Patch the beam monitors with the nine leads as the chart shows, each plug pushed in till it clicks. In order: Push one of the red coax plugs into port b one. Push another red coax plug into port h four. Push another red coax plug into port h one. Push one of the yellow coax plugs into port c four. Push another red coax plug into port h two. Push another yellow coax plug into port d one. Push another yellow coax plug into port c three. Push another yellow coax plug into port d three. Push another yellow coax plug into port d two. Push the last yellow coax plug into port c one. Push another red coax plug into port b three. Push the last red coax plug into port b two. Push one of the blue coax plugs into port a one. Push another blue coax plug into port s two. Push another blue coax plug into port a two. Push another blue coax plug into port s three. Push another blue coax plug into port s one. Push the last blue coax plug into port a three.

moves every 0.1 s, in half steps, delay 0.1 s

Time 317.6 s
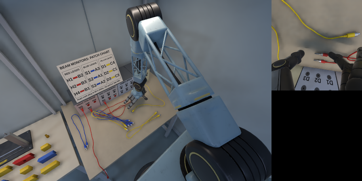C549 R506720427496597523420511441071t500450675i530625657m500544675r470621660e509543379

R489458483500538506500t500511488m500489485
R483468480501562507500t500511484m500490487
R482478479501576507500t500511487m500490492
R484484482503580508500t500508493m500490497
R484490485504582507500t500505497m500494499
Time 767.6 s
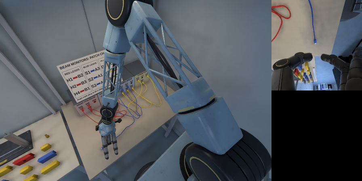C549 R448703327474594476551492415024t500475658i530622659m500522660r470623658e496528364

R500500500500500500500
hold
hold
hold
hold
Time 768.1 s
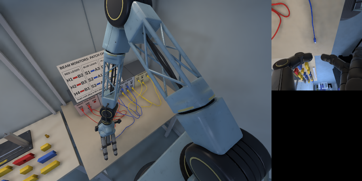C549 R448703327474594476551492415024t500475658i530622659m500522660r470623658e496528364

hold
R496514499497500503500
R493532496494498506500
R491548497490496510500
R489556497486496514500
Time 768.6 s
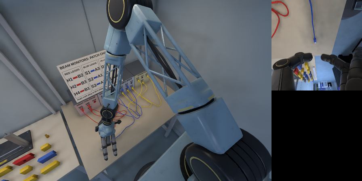C549 R446708326471592472553491416024t500475658i530622659m500522660r470623658e498536370

R489558497483496517500
R493554496483496517500
R494548497486498514500
R496546499487498513500
R494544497487498513500
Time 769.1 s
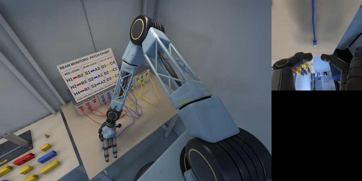C549 R444721325462583460557487419024t500475658i530622659m500522660r470623658e519565389

R496550499487498513500e613636542
R494558497489498511500
R494558497492500509500
R497544497
R499526499
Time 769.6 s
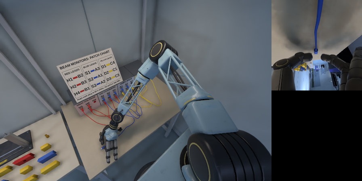C549 R442733324456577453559485421024t500475658i530622659m500522660r470623658e540595395

hold
R501504499
hold
Rt500499502
hold
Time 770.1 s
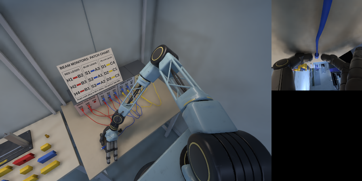C549 R442735325456577453559486421023t500476657i530622659m500522660r470623658e539596395

Rt500498502
hold
Rt500498502
Rt500500502i500502498m500498500
Rt500504501m500495500
Rm500495500
Rm500495500
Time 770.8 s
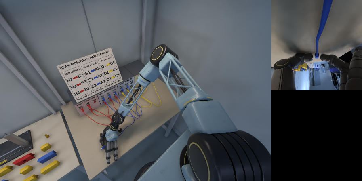C549 R442735325456577454559486420017t500479657i530621660m500519660r470623658e539595395

Rt500503501m500495500
Rm500495500
Rt500503501m500495500
Rt500503501m500495500
Rt500504500m500500499
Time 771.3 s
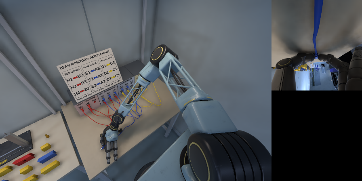C549 R442735325456577453559486420007t500482658i530621660m500513661r470623658e539596395

Rt500504497i500502498m500491494r500499500
Rt500509494i500498501m500482488r500496503
Rt500513491i500494504m500474482r500493506
Ri500493505r500493505
Rt500515491i500494505m500474482r500495504
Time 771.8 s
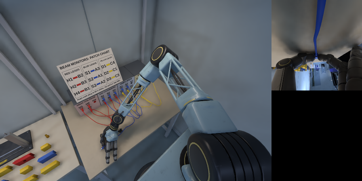C549 R443735324456577453559485421007t500483657i530615665m500513660r470615666e540596395

Ri500494504r500495503
Ri500495504r500493504
Ri500494504r500496503
Ri500492505
Ri500513489r500506496
